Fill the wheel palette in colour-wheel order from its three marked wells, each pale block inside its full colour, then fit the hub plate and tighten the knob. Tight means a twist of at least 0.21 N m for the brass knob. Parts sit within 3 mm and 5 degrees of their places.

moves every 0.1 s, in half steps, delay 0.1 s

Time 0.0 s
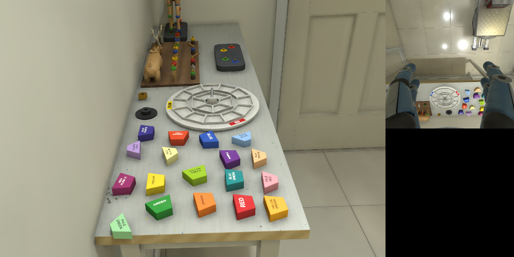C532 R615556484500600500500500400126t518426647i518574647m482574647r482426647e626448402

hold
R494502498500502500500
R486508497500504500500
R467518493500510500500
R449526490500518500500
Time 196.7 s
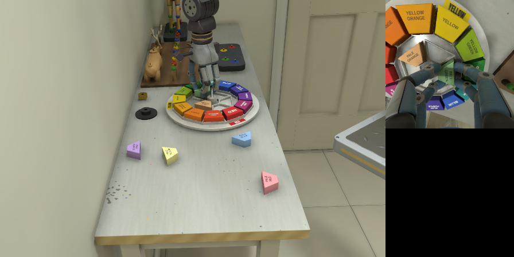C532 R503627508501600500451501587027t519473646i518516645m482517645r482483645e546495461

Rt500495500i500504500m500504500r500497500
Rt500498500i500505501m500504501r500496500
Rt500500501r500495500
Ri500502501r500497501
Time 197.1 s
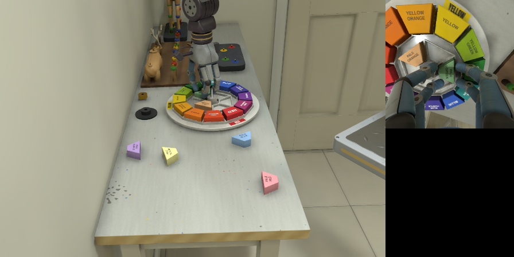C532 R503627508501600500451501587035t519470646i518520646m482521646r482479645e546495461

hold
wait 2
R500492500
R498480500m500500501
R498464498500498500500
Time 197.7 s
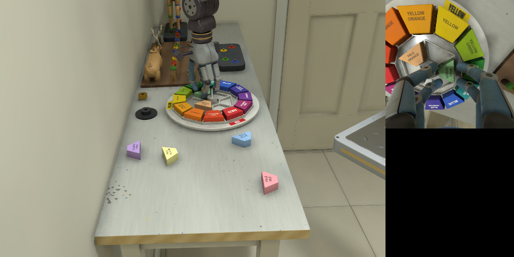C532 R503625508501600500451501587035t519470647i518521646m482521646r482477646e547494461

R500458494500496498500
R497458484500492500500
R492468473500486500500
R484482455500476500500
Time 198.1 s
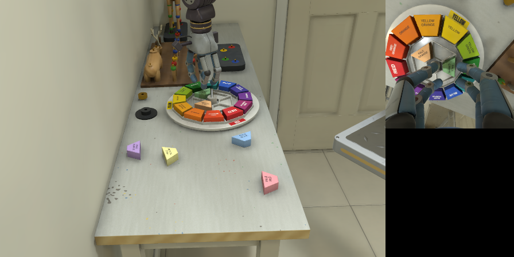C532 R502617505501600500446501584035t519470647i518521646m482521647r482477646e548487457

R481496439498468500500
R476500428500464500500
R476500426500462500500
R476500424500462500500
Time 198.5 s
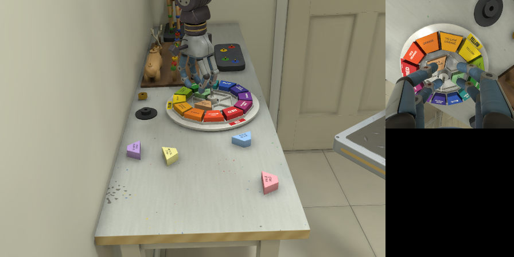C532 R497617490501600500426501568035t519470647i518521646m482521647r482477646e544483450

R478500428498462500500
R478502426500462500500
R476502428500462500500
R476500430500462500500
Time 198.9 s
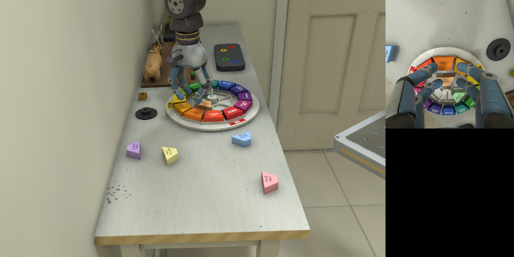C532 R492617475501600501411501545035t519470647i518521646m482521647r482477646e540480441

R478500430498462500500
R478500428498460500500
R478500426498460500500
R478498426500462502500
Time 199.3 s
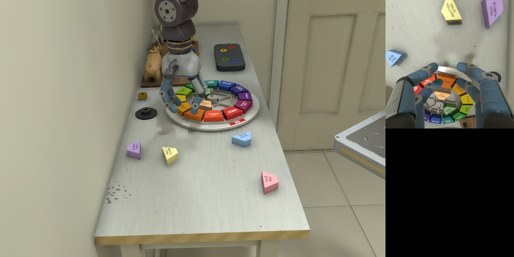C532 R488617460501600500402501518035t519470647i518521646m482521647r482477646e536478433

R480498425500462502500
R478500426500462500500
R478504428498462500500
R480504429498464500500
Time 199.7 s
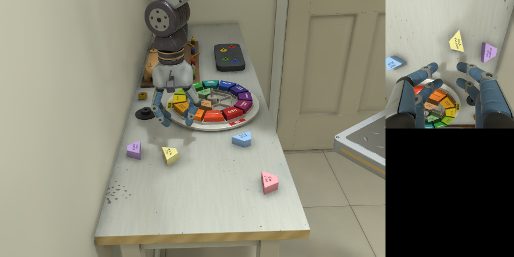C532 R483617445500600501400500491035t519470647i518521646m482521647r482477646e533477424

R483504437498468500500
R486514453500476500500
R490526471500484500500
R495536484
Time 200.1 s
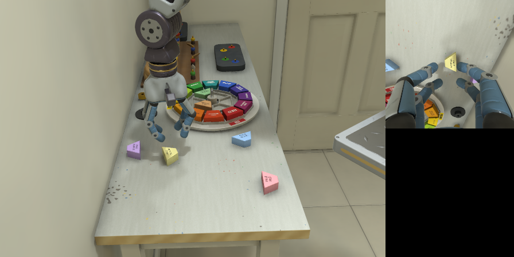C532 R480620434500600501404500472035t519470647i518521646m482521647r482477646e530478418

R498536494
R500530500
R500518500
R500510500
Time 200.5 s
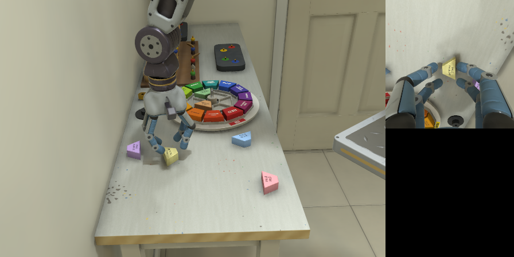C532 R480626434500600500404500472035t519470647i518521646m482521647r482477646e527483418

hold
hold
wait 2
R498500500
hold
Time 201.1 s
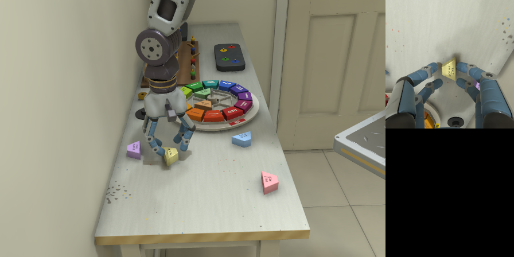C532 R480627434500600500404500472035t519470647i518521646m482521647r482477646e527483419

hold
hold
Ri500508500m500508500r500494500
R500502500i500509500m500509500r500493500
R500508500500498500500
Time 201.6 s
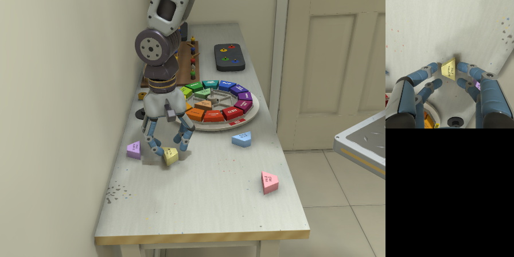C532 R480627434500600500404500472040t519470647i518527646m482526647r482473646e527483419

R500512500
R500514500
R498514500
R498516500
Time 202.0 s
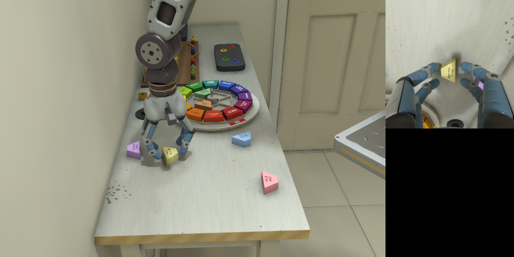C532 R480629434500600500404500471044t519470647i518530646m482530647r482470646e525485419

R500516500
R500514500
R500508500
R500504500
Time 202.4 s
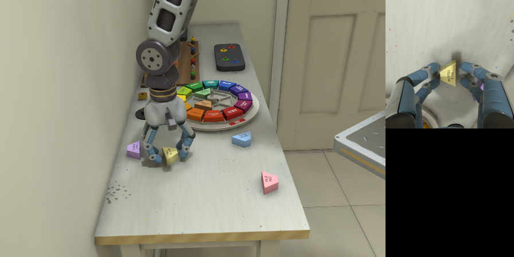C532 R480632434500600500404500471044t519470647i518530646m482530647r482470646e524487419

hold
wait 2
Rt499504500i500497500m500496500r500503500
Rt499507500i500494500m500492500r500507500
Rt500510500i500490500m500489500r500510500
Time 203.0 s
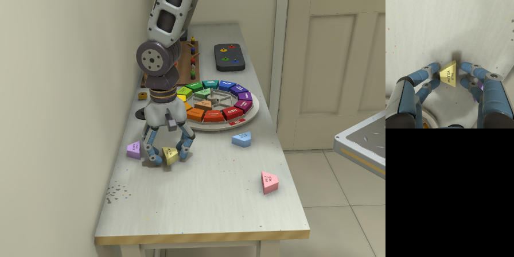C532 R480632434500600500404500471038t518474647i518528646m482527647r482473646e524487419

Ri500489500m500493500r500511500
Rt500505500i500496500m500494499r500505500
Rt500504500i500496500m500495500r500505500
Rt500502499i500497499m500495499r500503499
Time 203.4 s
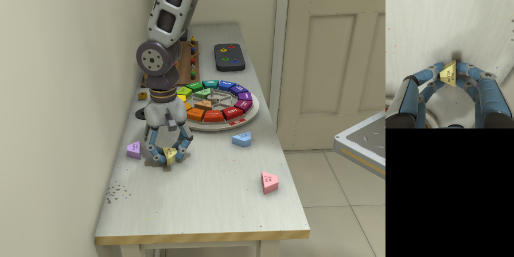C532 R480632434500600500404500471022t518482647i518520647m482519647r482481647e524487419

Rt500505498i500492497m500491497r500508497
Rt500506497i500491497m500490496r500509496
Ri500491497r500509497
hold
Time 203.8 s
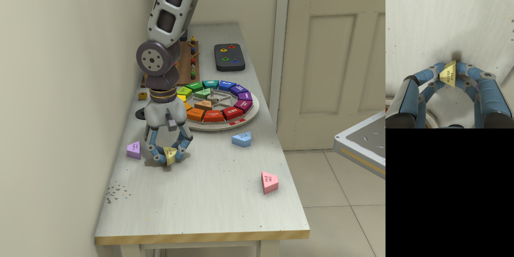C532 R480632434500600500404500471019t519483646i518518646m482517646r482483646e524487419

hold
R500492502t500506498i500491497m500491496r500509497
R500482502m500490496
R500468502
R500458504i500491497r500510497
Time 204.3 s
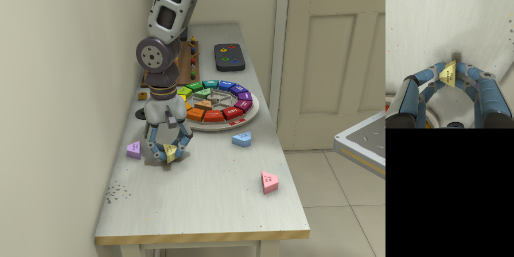C532 R480629434500600500404500471018t519483646i518518646m482516646r482483646e526485419

R503456516500502500500
R509464533500504500500t499506498i500490497
R515480559500508500500t499507498m500490497
R521492579500510500500
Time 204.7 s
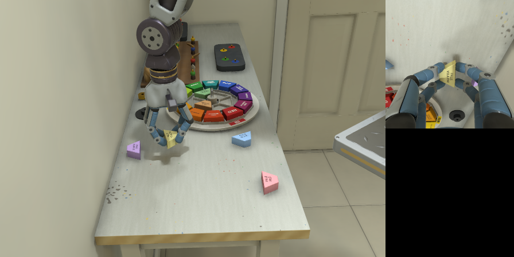C532 R481622441500600500403500474018t519483646i518517646m482516646r482483646e530480422

R526498592500510500500m500489496r500511496
R528500598500510500500i500489496
R528500602500512500500
R528500600500512500500
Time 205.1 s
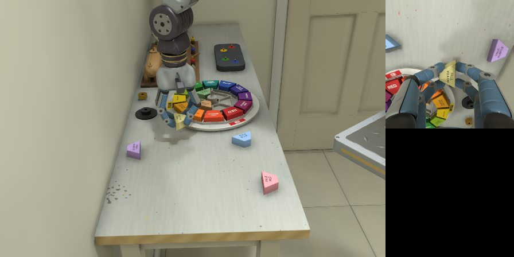C532 R487622461500600500402500481018t519483646i518517646m482516646r482483646e535481434

R528498598500512500500
R528498596500512500500
R528498596502512498500
R526498594502510500500
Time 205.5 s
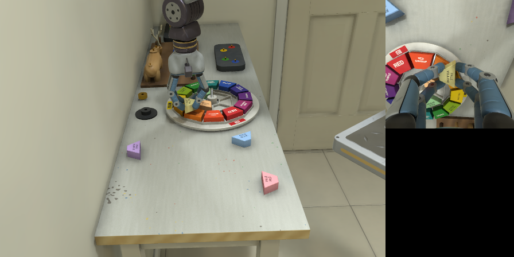C532 R493621481500600500400500490018t519483646i518517646m482516646r482483646e540485446

R523498584500510500500
R522500568500508500500
R514508545502506500500
R508514527
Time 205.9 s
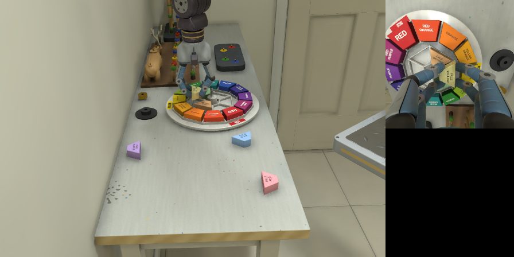C532 R497622496500600500400500496018t519483646i518517646m482516646r482483646e544488454

R503516512
R500512506
R498508500
hold
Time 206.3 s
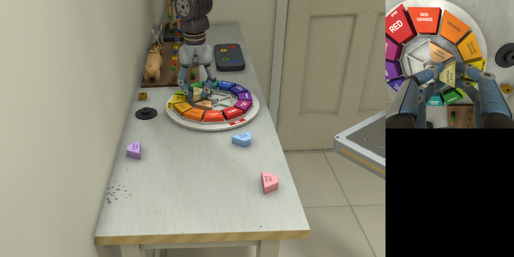C532 R497624497500600500400500496018t519483646i518517646m482516646r482483646e543490455

R500502498
hold
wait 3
R500502500
R500506498
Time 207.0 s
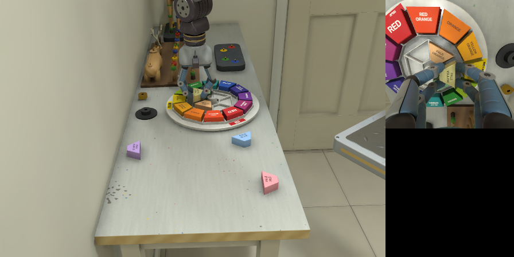C532 R497625497500600501400500496018t519483646i518517646m482516646r482483646e543491455

R500508498498500500500
R500508498
R500506500
R500504500
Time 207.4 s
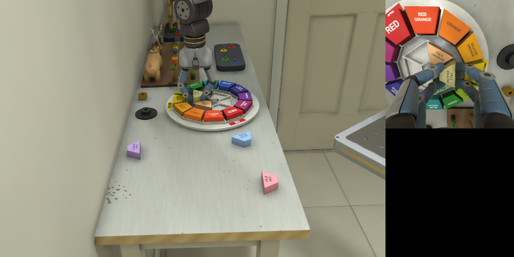C532 R497626497500600500400500496018t519484646i518517646m482516646r482483646e543492455

hold
hold
R500504500
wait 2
Rt500506498i500491497m500490497r500510497
Rt500501499i500496499m500496499r500504499
Rt499496500i500502500m500503500r500497500
Rt499495501i500504501m500505501r500495501
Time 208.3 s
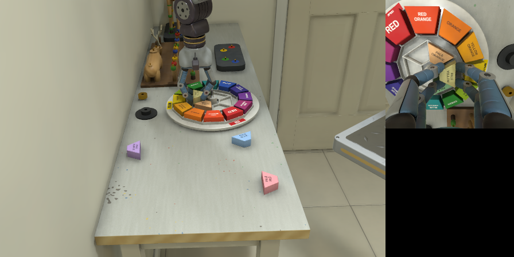C532 R497626497500600500400500496020t519482646i518518646m482518646r482483646e543492455

Rt499495501i500504501m500505500r500494501
Rt500495501
Rt500494501r500494501
Rr500494502
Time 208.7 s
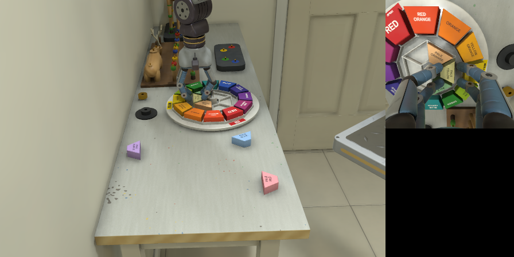C532 R497626497500600500400500496027t518479646i518522647m482522646r482479646e543492455

R502502500
R502498500r500495502
R502492500t500498501r500495502
R502484500t500501500
R502480500t500502500r500501500
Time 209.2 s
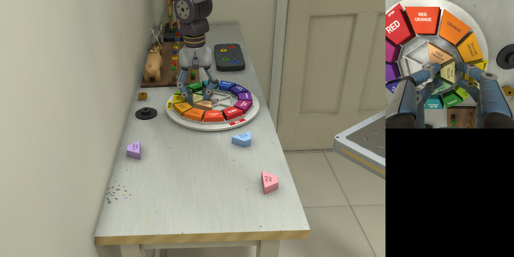C532 R497625497500600500400500496031t518475647i518522647m482522646r482475648e543490455

R500482500t500503500r500503499
R498486500
R500490500t500501500r500502499
R500494500
